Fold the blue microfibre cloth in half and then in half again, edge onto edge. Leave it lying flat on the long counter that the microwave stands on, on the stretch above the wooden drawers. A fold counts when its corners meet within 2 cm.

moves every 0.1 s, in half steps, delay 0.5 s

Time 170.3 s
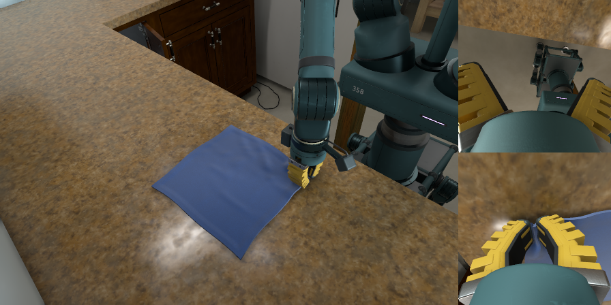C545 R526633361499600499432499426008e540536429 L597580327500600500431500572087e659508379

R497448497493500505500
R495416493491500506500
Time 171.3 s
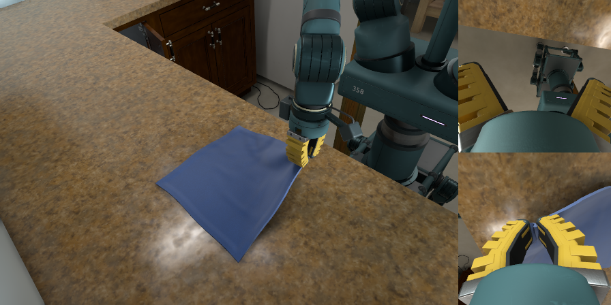C545 R522607356494599489433488427008e544526437 L597579327500600500431500572087e659508379

R438554428488502508500
R457548434490500508500
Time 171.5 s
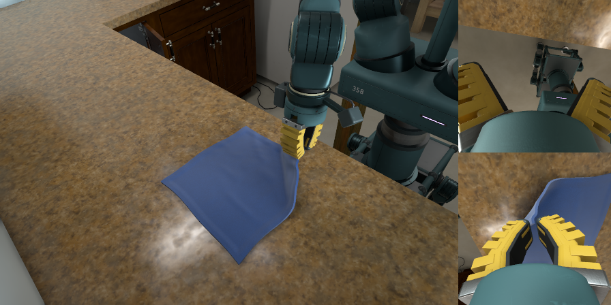C545 R518602352492599486433485428008e543529434 L597579327500600500431500572087e659508379

R482530461493500505500
hold
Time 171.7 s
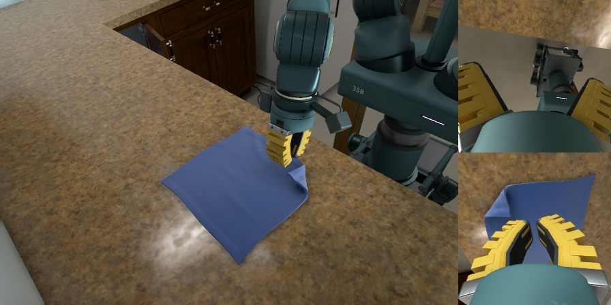C545 R511604344490598483433481428008e541536429 L597580327500600500431500572087e659508379

R500500500
hold
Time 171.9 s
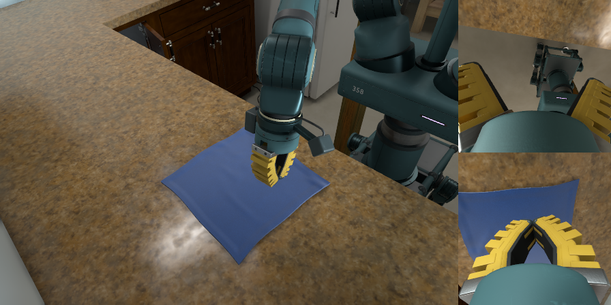C545 R502610335487597479433476430000e539545422 L597579327500600500431500572087e659508379

hold
R519500516505502497510
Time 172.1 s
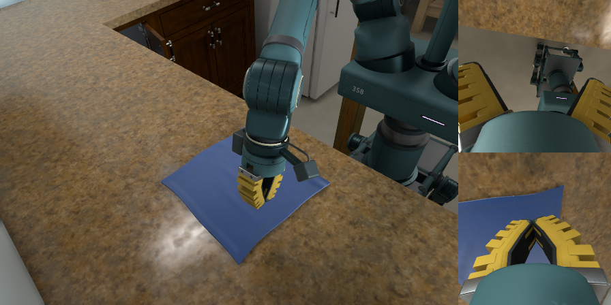C545 R500614330486596477434473430000e539551418 L597580326500600500431500572087e659508379

R540498533507504495515
R559496549509506496500
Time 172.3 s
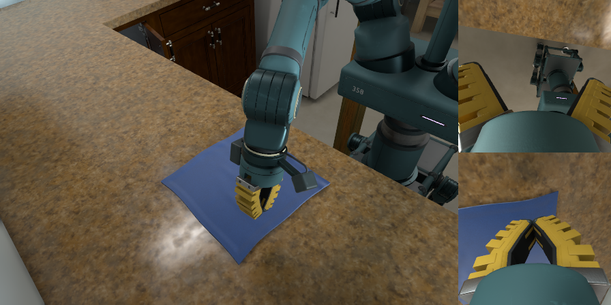C545 R500614330485596476434472430000e539551418 L597579327500600500431500572087e659508379

R570500558511506494522
R575500563511506494500
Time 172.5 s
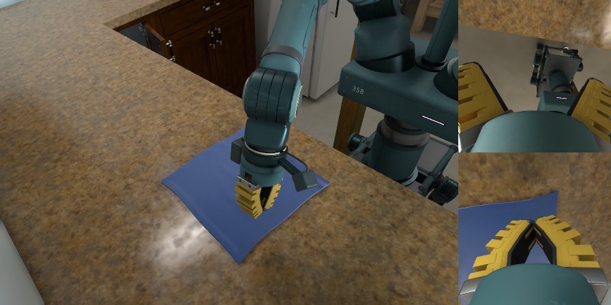C545 R500614330485596476434472430000e539551418 L597580326500600500431500572087e659508379

R579500564509506494508
R576500565512506492500
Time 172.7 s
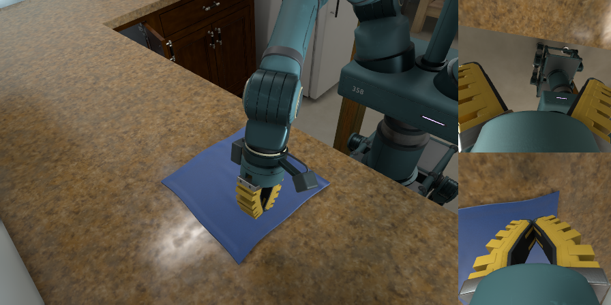C545 R504614333487597478432475431004e539547420 L597580327500600500431500572087e659508379

R577500563512506492504
R566500555511506494500
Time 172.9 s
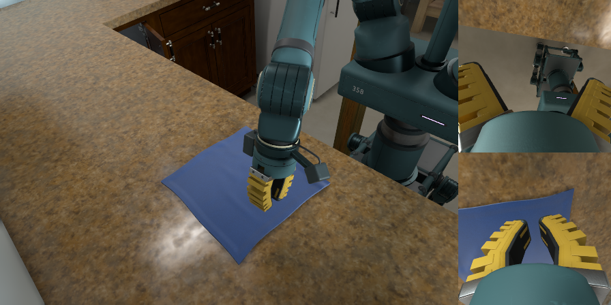C545 R509614337487597481431478431024e541540424 L597580327500600500431500572087e659508379

R556500547511506494500
R533500527
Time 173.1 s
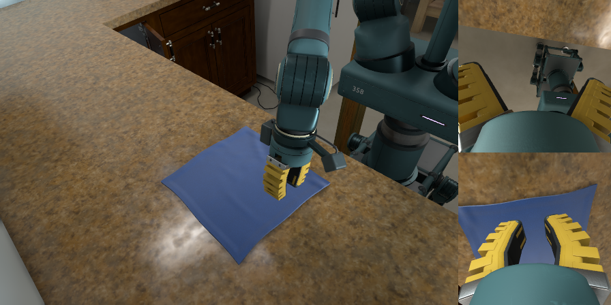C545 R519614346489598486429482432035e544534428 L597580327500600500431500572087e659508379

hold
hold
